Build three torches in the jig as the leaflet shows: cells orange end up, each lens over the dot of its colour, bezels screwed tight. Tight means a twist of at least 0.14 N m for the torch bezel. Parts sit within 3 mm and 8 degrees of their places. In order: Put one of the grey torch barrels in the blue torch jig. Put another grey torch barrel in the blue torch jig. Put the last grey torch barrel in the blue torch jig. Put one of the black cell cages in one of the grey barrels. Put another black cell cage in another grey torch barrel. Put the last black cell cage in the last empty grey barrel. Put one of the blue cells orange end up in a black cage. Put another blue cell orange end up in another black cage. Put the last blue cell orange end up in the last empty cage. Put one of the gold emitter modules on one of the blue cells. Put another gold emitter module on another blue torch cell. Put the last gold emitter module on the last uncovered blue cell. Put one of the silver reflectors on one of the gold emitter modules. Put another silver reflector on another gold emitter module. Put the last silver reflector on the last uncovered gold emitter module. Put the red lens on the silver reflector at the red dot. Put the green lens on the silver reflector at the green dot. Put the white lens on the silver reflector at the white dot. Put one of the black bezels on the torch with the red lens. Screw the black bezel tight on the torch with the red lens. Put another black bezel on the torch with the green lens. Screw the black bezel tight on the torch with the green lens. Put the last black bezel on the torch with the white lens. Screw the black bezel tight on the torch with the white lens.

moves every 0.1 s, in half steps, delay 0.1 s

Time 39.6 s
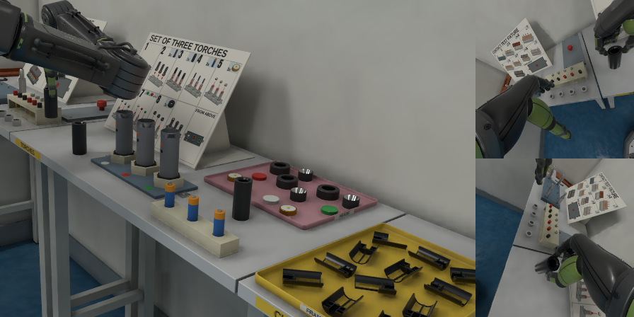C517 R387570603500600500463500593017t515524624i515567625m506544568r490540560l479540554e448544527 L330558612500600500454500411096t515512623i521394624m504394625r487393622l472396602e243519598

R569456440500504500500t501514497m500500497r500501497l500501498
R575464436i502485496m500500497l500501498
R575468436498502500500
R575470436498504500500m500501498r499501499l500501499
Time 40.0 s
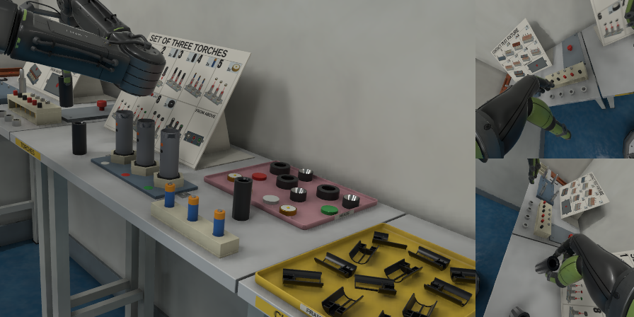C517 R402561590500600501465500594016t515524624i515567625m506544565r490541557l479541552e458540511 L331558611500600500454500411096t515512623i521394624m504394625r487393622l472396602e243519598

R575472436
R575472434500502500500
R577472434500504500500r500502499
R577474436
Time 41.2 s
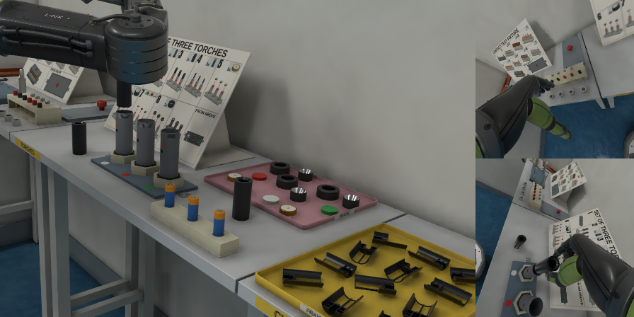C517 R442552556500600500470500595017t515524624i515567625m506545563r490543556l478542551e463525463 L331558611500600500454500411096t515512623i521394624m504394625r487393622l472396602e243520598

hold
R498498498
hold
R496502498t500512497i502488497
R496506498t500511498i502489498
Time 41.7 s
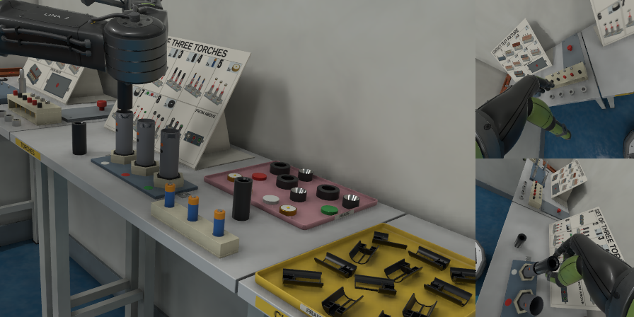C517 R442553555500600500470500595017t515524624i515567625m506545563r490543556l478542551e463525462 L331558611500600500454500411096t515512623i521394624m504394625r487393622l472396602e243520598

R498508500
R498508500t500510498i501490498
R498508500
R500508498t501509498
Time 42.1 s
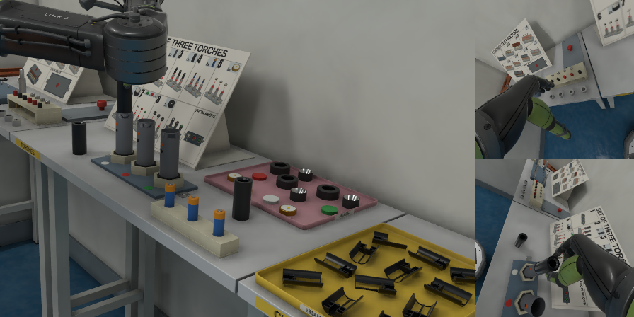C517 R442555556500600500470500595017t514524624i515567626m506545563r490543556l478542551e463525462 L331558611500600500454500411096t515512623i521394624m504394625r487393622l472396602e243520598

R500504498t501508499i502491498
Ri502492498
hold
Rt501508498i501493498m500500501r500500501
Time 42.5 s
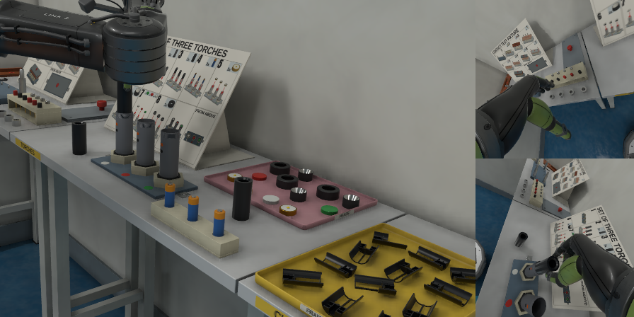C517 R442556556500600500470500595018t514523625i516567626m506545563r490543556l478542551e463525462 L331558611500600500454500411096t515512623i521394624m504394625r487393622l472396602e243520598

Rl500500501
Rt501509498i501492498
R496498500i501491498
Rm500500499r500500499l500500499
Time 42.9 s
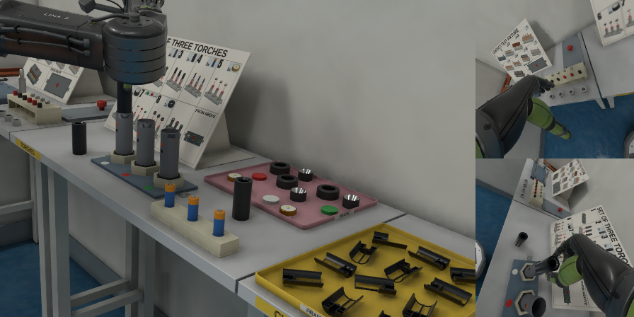C517 R442556556500600500470500595017t515524624i516567625m506545564r490543557l478542552e463525462 L331558611500600500454500411096t515512623i521394624m504394625r487393622l472396602e243520598

hold
hold
R498506500
R498516500
R498526500
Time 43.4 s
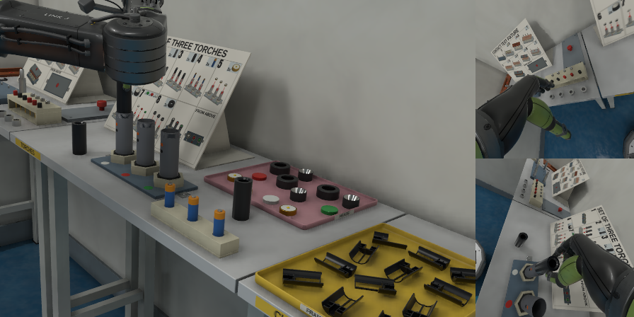C517 R442557556500600500470500595017t515524624i515567625m506545563r490543556l478542551e463526462 L331558611500600500454500411096t515512623i521394624m504394625r487393622l472396602e243520598

R498534500498500500500
R498536500496500500500
R498532500
R500524500
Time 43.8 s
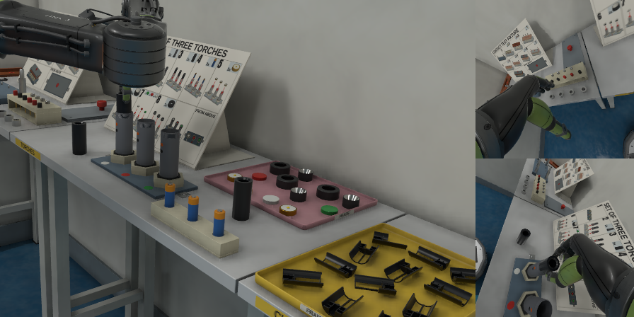C517 R442566556500600497470502595017t515524624i515567625m506545563r490543556l478542551e463527462 L331558611500600500454500411096t515512623i521394624m504394625r487393622l472396602e243520598

R500516500t501507499i500493499
R498508500t500502500i500498500
R498504500t500499500i500501500
R498500498t500497500i501503500
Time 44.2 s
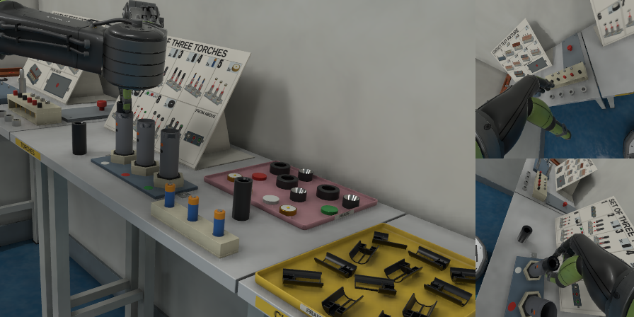C517 R442568556500600498470502595018t515523624i515568626m506544563r490543556l478542551e463528462 L331558611500600500454500411096t515512623i521394624m504394625r487393622l472396602e243520598

Rt500495500i501505500
hold
Rt500499500i500504500m500499504r500498502l500499501
Rm500499507r500499504l501498505
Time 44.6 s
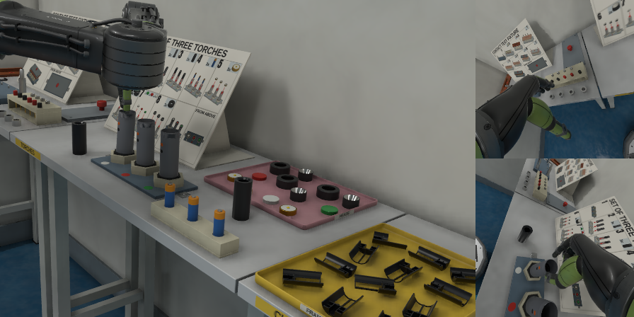C517 R442568556500600498470502595025t515519624i516573626m506544564r490542556l478541551e463528462 L331558611500600500454500411096t515512623i521394624m504394625r487393622l472396602e243520598

R498496500t500499500i499503500m500498507r500497505l501499504
R498484500m500500506r500499506l501498504
R496470500m500500504l501498503
R482464505500496500500m500501503r500501503l501499503
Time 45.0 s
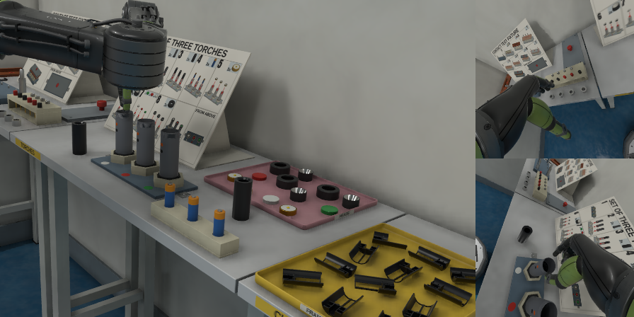C517 R442566557500600498470502595026t514518624i515576626m506543571r490540562l479539556e463527462 L331558611500600500454500411096t515512623i521394624m504394625r487393622l472396602e243520598

R463468512500492500500r500500502
R443490521500486500500r500500502
R427514528502482500500m500500501l500500501
R418534532502478500500l500500501
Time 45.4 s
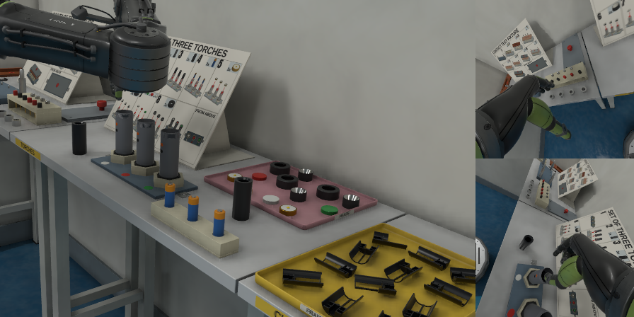C517 R430563561500600498461502592027t514518624i515576626m506543574r490540565l479539558e464532472 L331558611500600500454500411096t515512623i521394624m504394625r487393622l472396602e243520598

R417544530502478500500
R427548526502482500500e495534552
R443546519504486502500
R465536512504492502500
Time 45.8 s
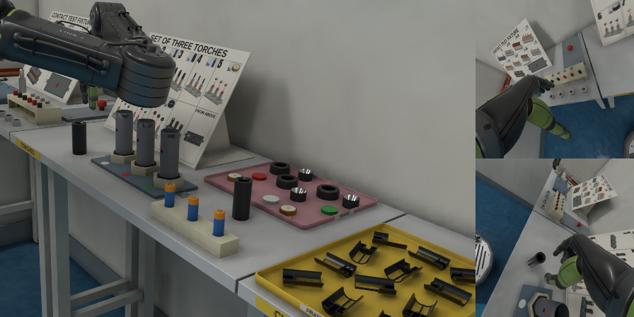C517 R416573567500600499449501586027t514518624i515576626m506543574r490540566l479539559e463540483 L331558612500600500454500411096t515512623i521394624m504394625r487393622l472396602e243519598

R484528503
R494514500500500500500
hold
hold
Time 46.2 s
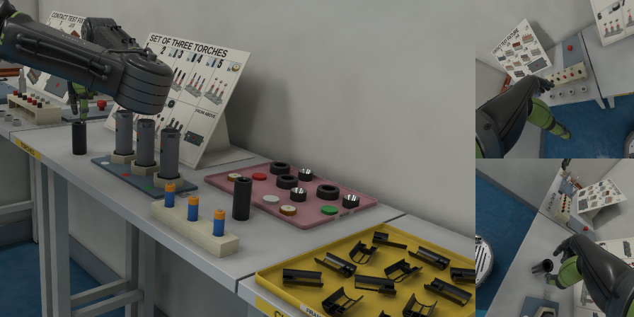C517 R413578569500600500447500585027t514518624i515576626m506543574r490540566l479539559e463543485 L331558611500600500454500411096t515512623i521394624m504394625r487393622l472396602e243519598

R500498498
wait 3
R500498496
hold
R500498498
hold
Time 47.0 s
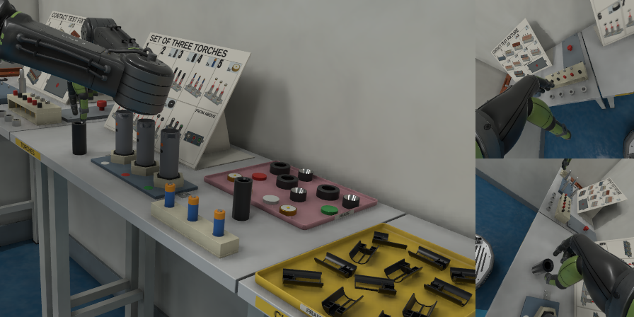C517 R413578568500600500447500585027t514518624i515576626m506543574r490540566l479539559e463542484 L331558611500600500454500411096t515512623i521394624m504394625r487393622l472396602e243520598

hold
R500506498
R500514498
R500520498
R500522498
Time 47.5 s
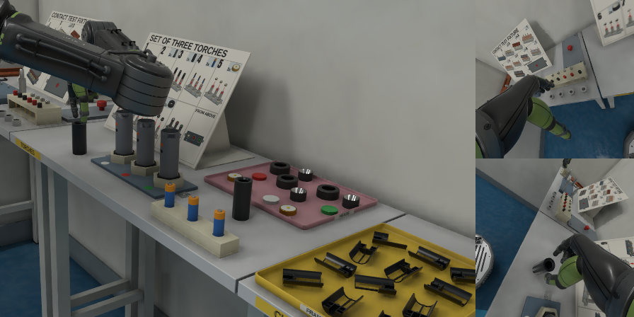C517 R413581568500600500447500585027t514518624i515576626m506543574r490540566l479539559e462543484 L331558611500600500454500411096t515512623i521394624m504394625r487393622l472396602e243520598

R500520498
R498514498t500505500i500493499
R498508498
Rt500505500i500493500
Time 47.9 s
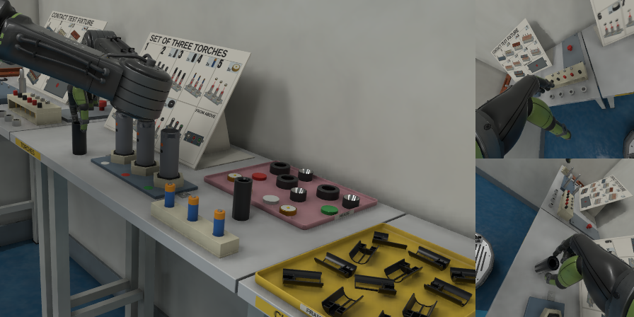C517 R413585568500600500447500585022t515521624i515572625m506543574r490540566l479539559e462545483 L331558611500600500454500411096t515512623i521394624m504394625r487393622l472396602e243520598

Rt500504500i500496500
Rt500504500i500496500
Rt500502499
Rt501507498i501492498m500500498r500500499l500501499
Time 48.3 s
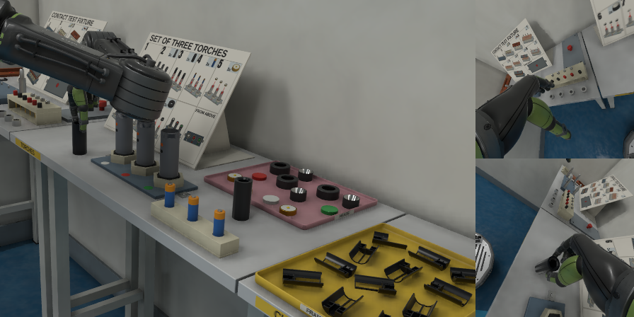C517 R413585568500600500447500585018t515524624i515569626m506543574r490540566l479539559e462545483 L331558611500600500454500411096t515512623i521394624m504394625r487393622l472396602e243520598

R500492498t502512497i502487496m500500497r500500497l501500497
R500482498t501513497i502486496m500500497
R500464498t501514497m500500497r500500497l501500497
R502446498500502500500m500500497r500500497l500500497
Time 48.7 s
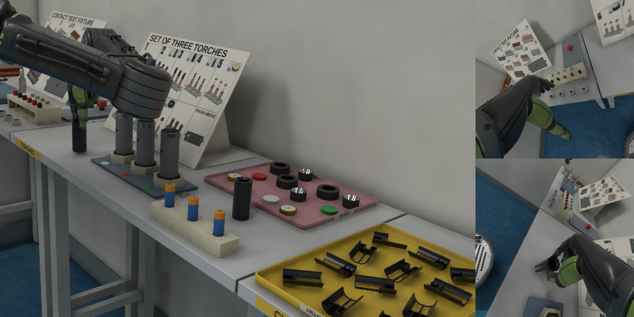C517 R413580568500600500447500585016t515524624i516567625m506543570r490540562l479539556e462544483 L331558611500600500454500411096t515512623i521394624m504394625r487393622l472396602e243520598

R506424494500504500500m500500497
R509408489500508500500m500500497r500500497l500500498
R517406485500510500500
R525414481500510500500m500500497r500501497l500501498
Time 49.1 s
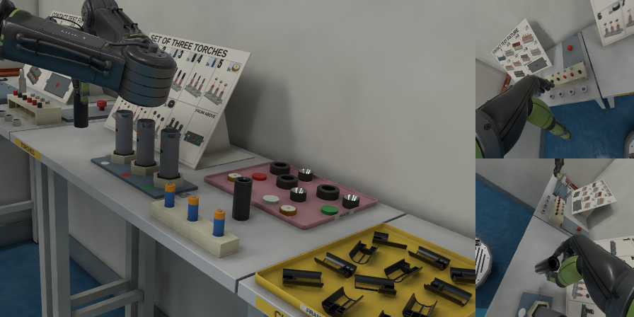C517 R415563567500600500452500588016t515524624i516567625m506543567r491540559l479539553e464537484 L331558611500600500454500411096t515512623i521394624m504394625r487393622l472396602e243519598

R535426476500510500500
R542440470498508500500m500500497
R550456465498508500500m500501498r499501499l500501499
R558468461500510500500
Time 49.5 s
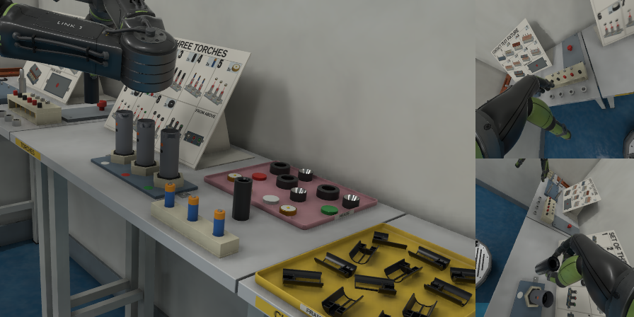C517 R425550560500600500458500591016t515524624i516567625m506544564r490541557l479540552e465530476 L331558611500600500454500411096t515512623i521394624m504394625r487393622l472396602e243519598

R570482452500510500500
R579492444500510500500m500501499r500501499l500501499
R585496442500512500500
R585500442500512500500
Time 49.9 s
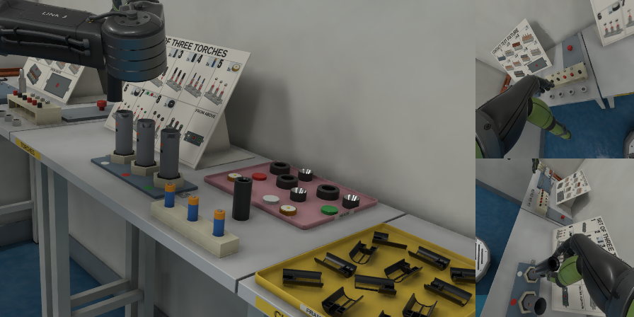C517 R444547547500600500467500594017t515524624i516567625m506545563r490542556l478542551e462521456 L331558611500600500454500411096t515512623i521394624m504394625r487393622l472396602e243520598

R577508448500508498500
R564514457500506498500
R541518472
R521520485498502500500
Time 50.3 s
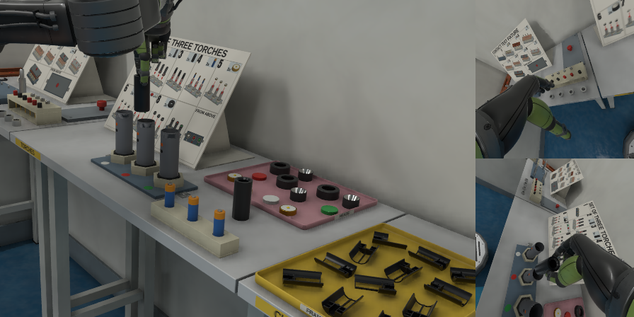C517 R456551539500600500471500596017t515524624i516567625m506545562r490542556l478542551e456512444 L331558611500600500454500411096t515512623i521394624m504394625r487393622l472396602e243520598

R508512494
hold
hold
hold
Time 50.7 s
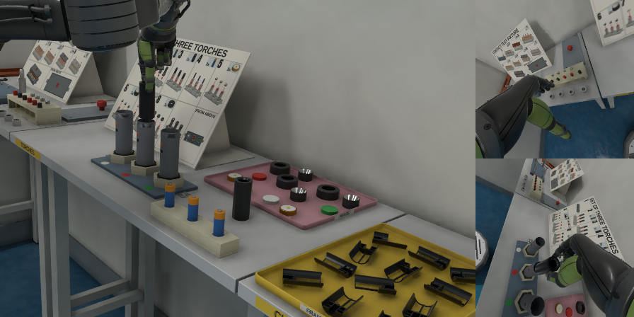C517 R457552538500600500471500596017t515524624i516567625m506545562r490542556l478542551e455512443 L331558611500600500454500411096t515512623i521394624m504394625r487393622l472396602e243520598

hold
R496498502
hold
hold
hold
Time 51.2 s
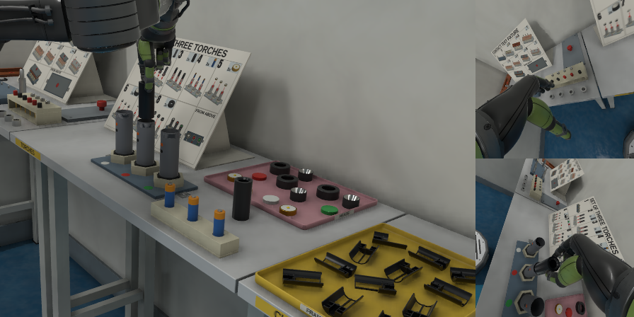C517 R456552539500600500471500596017t515524624i516567625m506545562r490542556l478542551e455512443 L331558611500600500454500411096t515512623i521394624m504394625r487393622l472396602e243520598

R496502502t501512497i501489497r500501499
R496506504t501511498i501490498
R498508504t501510498i501491498
R500508502t500509498
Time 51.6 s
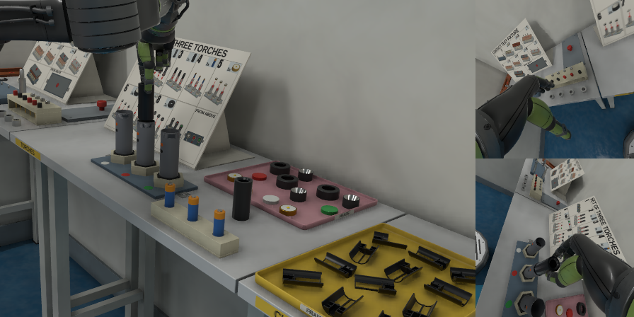C517 R456554539500600500471500596017t515525624i515568625m506545562r490543556l478542550e456513444 L331558611500600500454500411096t515512623i521394624m504394625r487393622l472396602e243520598

R500508500i501491498
R498508498t500508498
Ri501492498
hold
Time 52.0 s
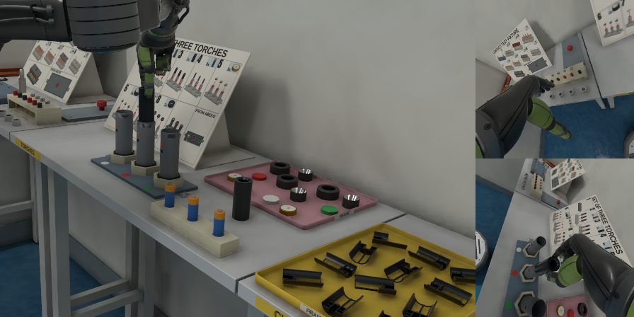C517 R456555539500600500471500596017t515524624i515568625m506545562r490543555l478542550e456512444 L331558611500600500454500411096t515512623i521394624m504394625r487393622l472396602e243520598

hold
R498508500
R500518500
R500526500
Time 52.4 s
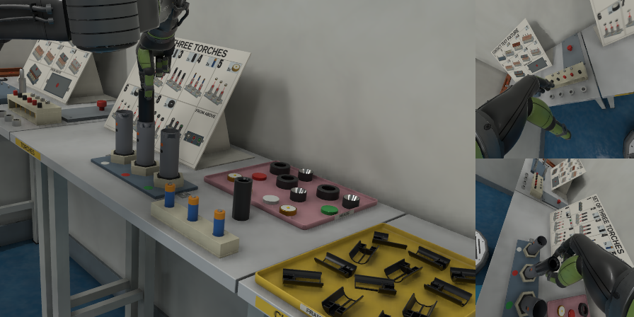C517 R456558539500600500471500596017t515524624i515567625m506545562r490543555l478542550e456512444 L331558611500600500454500411096t515512623i521394624m504394625r487393622l472396602e243520598

R500534500502500500500
R498538500
R500534500
R500524500
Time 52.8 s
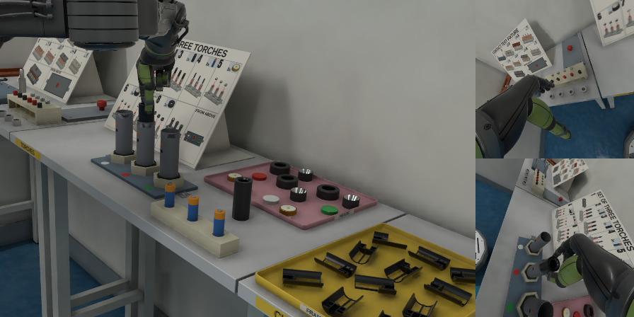C517 R457566540500600500471500596017t515524624i515567625m506545562r490543555l478542550e456512444 L331558611500600500454500411096t515512623i521394624m504394625r487393622l472396602e243520598

R498518500t500506499i501494499
R498510500500500500500t500502500i500498500
Rt500499500i500501500
Rt500497500i500503500
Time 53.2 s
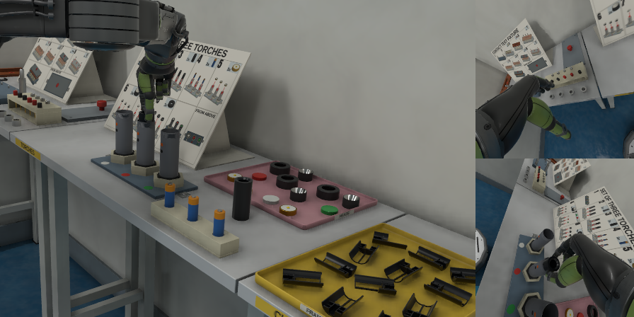C517 R457569540500600500471500596019t515523624i515569625m506545562r490543555l478542550e456512444 L331558611500600500454500411096t515512623i521394624m504394625r487393622l472396602e243520598

Rt500496500i500504500
hold
Ri500503500m500499504r500499502l500500502
Rm500499506r500498506l500499503
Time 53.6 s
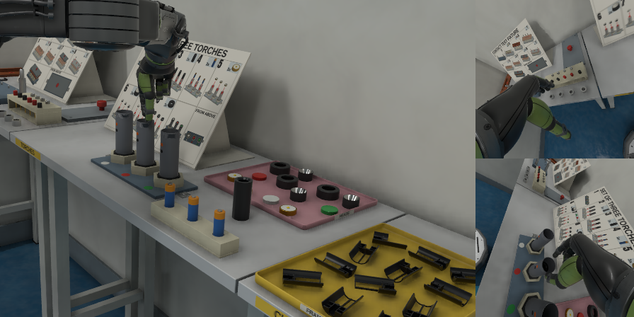C517 R457568540500600500471500596024t514520624i515573625m506544565r490542557l478542551e456512444 L331558611500600500454500411096t515512623i521394624m504394625r487393622l472396602e243520598

Rm500500506r500498505l501498506
Rt500498500i500503500m500500506r500497504l500499503
R500486498m500500505r500498504l501498503
R502472496m500499505l501499503
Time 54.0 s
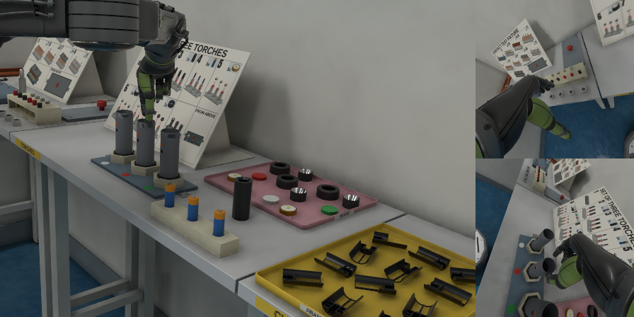C517 R457568539500600500471500596027t514518624i515575625m506544571r490539562l478540556e456512444 L331558611500600500454500411096t515512623i521394624m504394625r487393622l472396602e243520598

R511460487500502500500l501499503e493498488
R525458475500504500500t501499500r500501502
R542470458500506500500l500500502
R555484445500510500500
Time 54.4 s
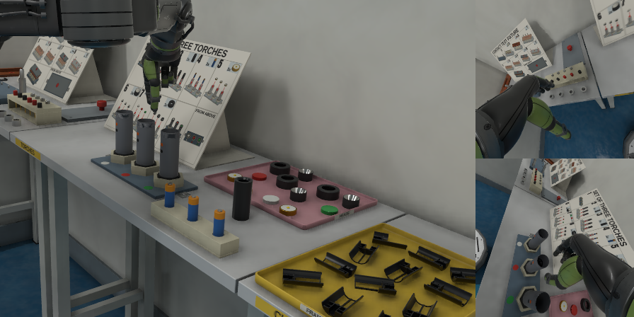C517 R464560532500600500474499597028t515517624i515576625m506543574r490540565l479539559e453510439 L331558611500600500454500411096t515512623i521394624m504394625r487393622l472396602e243520598

R565498437500514500500
R569506434500514500500r500500501
R571512432498514500500
R571514432498514500500
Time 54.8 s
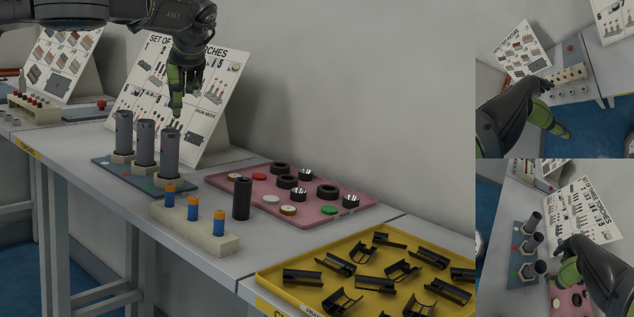C517 R479562517499600500485499599028t515517624i515576625m506543574r490540566l479539560e447505433 L331558611500600500454501411096t515512623i521394624m504394625r487393622l472396602e243520598

R571514432500514498500
R569512434500514498500
R569514434498514500500
R569518434498514500500
